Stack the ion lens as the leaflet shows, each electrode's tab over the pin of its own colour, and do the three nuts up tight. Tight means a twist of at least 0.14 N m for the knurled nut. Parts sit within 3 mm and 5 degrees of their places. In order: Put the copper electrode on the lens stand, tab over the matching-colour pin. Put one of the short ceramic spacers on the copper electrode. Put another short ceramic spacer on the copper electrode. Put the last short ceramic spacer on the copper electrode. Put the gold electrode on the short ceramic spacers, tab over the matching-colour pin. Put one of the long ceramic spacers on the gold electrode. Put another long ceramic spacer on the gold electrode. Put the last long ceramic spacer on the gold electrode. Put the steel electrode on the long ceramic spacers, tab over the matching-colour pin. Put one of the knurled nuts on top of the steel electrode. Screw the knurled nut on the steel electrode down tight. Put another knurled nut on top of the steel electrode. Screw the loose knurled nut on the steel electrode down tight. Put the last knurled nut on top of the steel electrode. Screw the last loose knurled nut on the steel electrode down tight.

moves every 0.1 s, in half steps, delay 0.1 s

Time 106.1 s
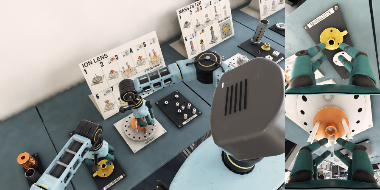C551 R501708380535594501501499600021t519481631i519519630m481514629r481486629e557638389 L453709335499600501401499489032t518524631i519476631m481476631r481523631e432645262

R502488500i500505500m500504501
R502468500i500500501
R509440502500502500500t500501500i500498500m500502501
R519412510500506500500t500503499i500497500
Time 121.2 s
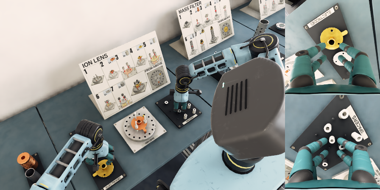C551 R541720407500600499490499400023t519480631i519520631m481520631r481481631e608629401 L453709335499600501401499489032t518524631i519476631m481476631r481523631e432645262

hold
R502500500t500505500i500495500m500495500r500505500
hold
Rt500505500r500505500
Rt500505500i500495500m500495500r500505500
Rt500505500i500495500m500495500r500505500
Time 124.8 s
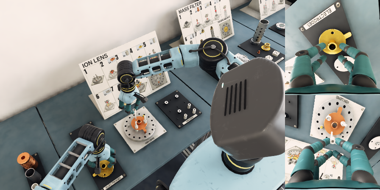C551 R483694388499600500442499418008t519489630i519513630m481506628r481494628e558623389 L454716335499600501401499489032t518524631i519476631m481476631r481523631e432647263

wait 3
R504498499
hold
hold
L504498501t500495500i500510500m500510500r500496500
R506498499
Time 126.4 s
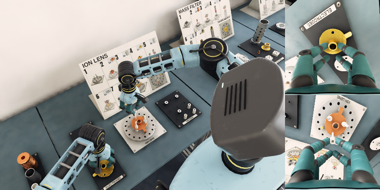C551 R484696389499600500442499418008t519489630i519513630m481506628r481494628e558624389 L454716335499600501401499489019t519518631i519483631m481486631r481517630e432647263

R502510500 Lm500511495
R502512500 Lt500489496i500518493r500493497
Lm500505498
R504504499
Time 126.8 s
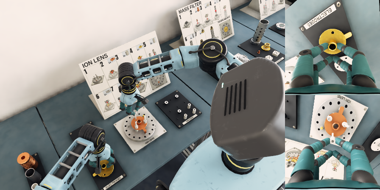C551 R484697389499600500442499418008t519489630i519513630m481506628r481494628e558625389 L454716335499600501401499489016t519516630i519484631m481495627r481508627e432647263

hold
hold
hold
R504510499
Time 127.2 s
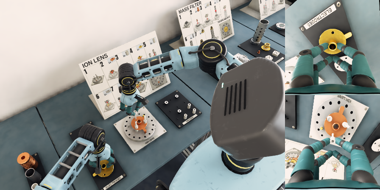C551 R484698389499600500442499418008t519489630i519513630m481506628r481494628e558625389 L454716335499600501401500489016t519516631i519484631m481495627r481507627e432647263

R504520499
R504534499
R503540497
R504542499
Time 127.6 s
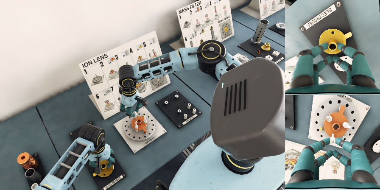C551 R484701389499600500442499419008t518489630i519513630m481506628r481494628e557626389 L454716335499600501401500489016t519516631i519484631m481495627r481507627e432647263

R504538499500500500500
R504530499
R504522499
hold
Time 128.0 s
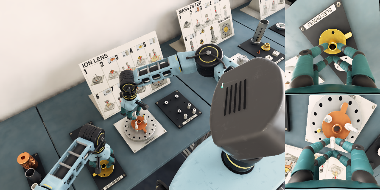C551 R484707389499600499442499419008t518489630i519513630m481506628r481494628e556630389 L454716335499600501401499489016t519516631i519484631m481495627r481507627e432647263

hold
hold
R504500499
hold
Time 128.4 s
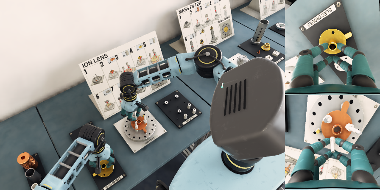C551 R484709389499600499442499419008t518489630i519513630m481506628r481494628e556631389 L454716335499600501401500489016t519516631i519484631m481495627r481507627e432647263

hold
Rt500504499i500491497m500496498r500504498
Rt500499500i500501500m500501500r500501500
Rt500498500i500502500m500502500r500498500
Rt500496500i500504500m500504500r500496500
Rt500493500i500507500m500507501r500491501
Rm500509502r500490502
Ri500503500m500508502r500491502
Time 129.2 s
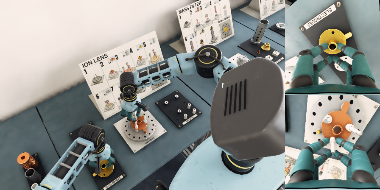C551 R484709389499600499442499419016t518484631i519516631m481510629r481491629e556631389 L454716335499600501401499489016t519516631i519484631m481495627r481507627e432647263

Rm500506501r500493501
R504488499m500504501r500496501 L504488501
R504468499e498480499 L507470502
R508440500 L518448516500508500500
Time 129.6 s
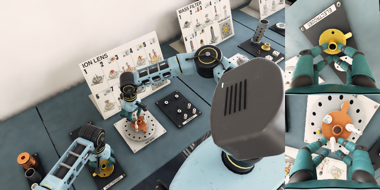C551 R484709389499600499442499419023t518480631i519520631m481518631r481482630e556630389 L454715335499600501401500489016t519516631i519484631m481495627r481508627e432647263

R515414503r500499500 L533432535500522500500
R542412510500498500500m500501500 L552428553500548500500
R582432523500494500500 L563434565500576500500
R618462537500490500500 L570444565500596500500
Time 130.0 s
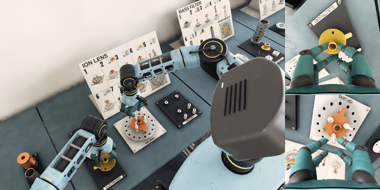C551 R486698389499600500442499418023t518480631i519520631m481519631r481481631e560623390 L458706340500600501400500500016t519516631i519484631m481495627r481508627e432645269

R641490546500486498500 L568452560500608500500
R650512548498482499500 L564456552500614500500
R649528546498480499500 L558460545500614500500e517482570
R649538544498480499500 L555462540500614500500e518480564
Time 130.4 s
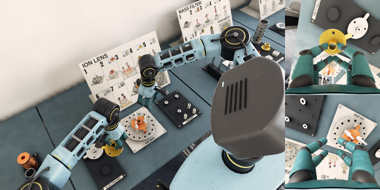C551 R503693395498600500447499415023t518480631i519520631m481520631r481480631e579618398 L467699349500600501412500548016t519516631i519484631m481495627r481508627e434644282

R649542544500480498500 L552464535502614500500e518482555
R644542543500480498500 L550466535502616500500e519482553
R638540540500482498500 L548470536500616500500
R622542534499486496500 L544476539500616500500
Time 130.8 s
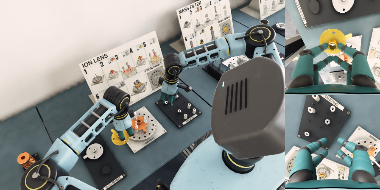C551 R526699403498600499457499410023t518480631i519520631m481520631r481480631e602621400 L476693356501600500459500591016t519516631i519484631m481495627r481507627e437641292

R600548529500490498500 L542482539500616500500
R571550522500494498500 L541488543500614498500
R544548512501496498500e528530495 L543494549500614498500
R524538504501498498500 L542500556502606500500
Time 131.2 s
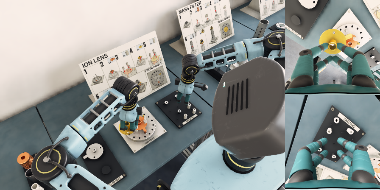C551 R547708409498600499464498407023t518480631i519520631m481520631r481480631e617626398 L485689364501600499531501595016t519516631i519484631m481495627r481508627e442639301

L543504557502592500500
L537512551502566500500
L527518537502538500500
L517520520
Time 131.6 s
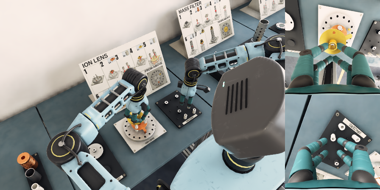C551 R550713410499600499465499406023t518480631i519520631m481520631r481480631e619629398 L492690374501600497576501565016t519516631i519484631m481495627r481508627e449638311

hold
hold
hold
hold
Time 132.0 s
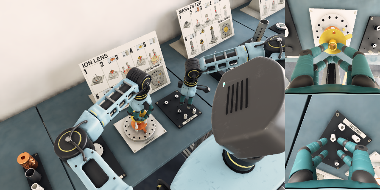C551 R550713410499600499465499406023t518480631i519520631m481520631r481480631e619629398 L494692377501600498580501560016t519516631i519484631m481495627r481508627e451639313

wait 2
R497498497 L497498497
R497498495 L497498495
R497498495
hold
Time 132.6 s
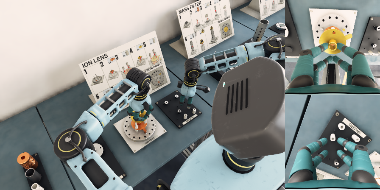C551 R549713410499600499465499406023t518480631i519520631m481520631r481480631e619629398 L494692376501600498580500560016t519516631i519484631m481495627r481507627e451639313

hold
hold
R499514496 L500500498502494501500
R499530496 L500500500503486503500
R499536496 L498502500
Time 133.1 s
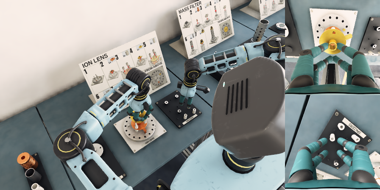C551 R549714410500600499465499406023t518480631i519520631m481520631r481480631e618629398 L494692376501600499579500561016t519516631i519484631m481495627r481508627e451639313

R499532496 L500502500
R499520496 L500504498
R499510496 L501504496
L499506496
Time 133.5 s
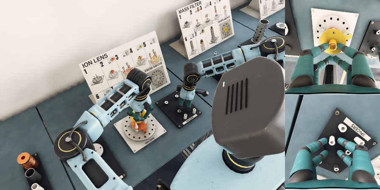C551 R549719410500600499465499406023t518480631i519520631m481520631r481480631e617631399 L493693377500600499576501565016t519516631i519484631m481495627r481507627e451640313

L499506496
L500508498
L500508498
L500508498t500490497i500519492
